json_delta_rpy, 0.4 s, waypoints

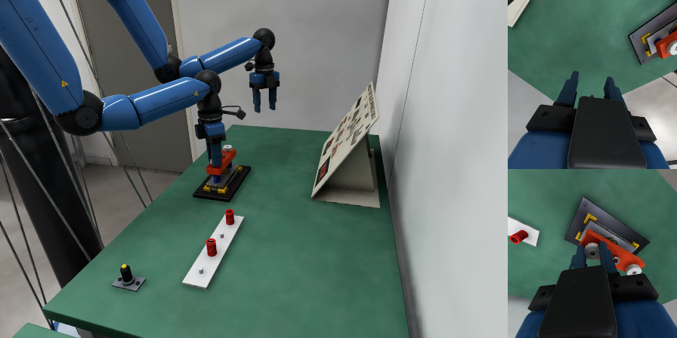R 370 72 108, 0 0 -100, -48 88 0, 28. L 511 331 191, 0 0 -100, -86 -51 0, 50. Base. Camera 556 -762 512, -7 88 -46, 100 7 -3

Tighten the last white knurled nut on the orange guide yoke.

{"right": {"position": {"x": -0.7, "y": -0.3, "z": -0.3}, "rotation": {"roll": 0.0, "pitch": 0.0, "yaw": -17.5}, "grip": 0.00}, "left": {"position": {"x": -0.1, "y": 0.2, "z": 0.0}}, "base": {"forward": -0.1, "left": 0.0, "turn_left": 0.0}}
